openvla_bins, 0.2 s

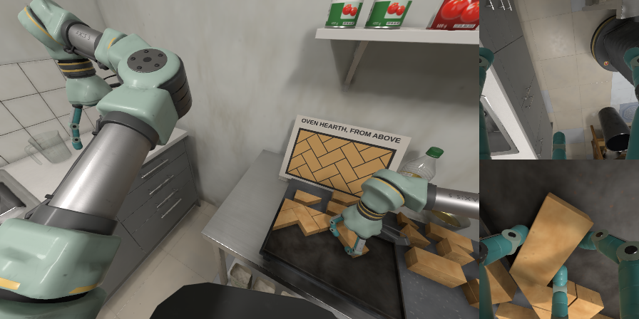R 340 253 546, 0 78 63, -96 17 -21, 52, tips 0 -45 147, 26 15 146, -24 15 146. L -364 -78 489, 0 78 63, 99 9 -11, 142, tips 0 82 147, 71 -41 147, -71 -41 147. Base. Camera 625, 0 -78 -63

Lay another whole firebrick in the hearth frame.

129 128 128 128 128 128 67 128 128 128 128 128 128 128 128 128 128 128 128 128 128 128 255 128 128 128 128 128 128 128 128 128 128 128 128
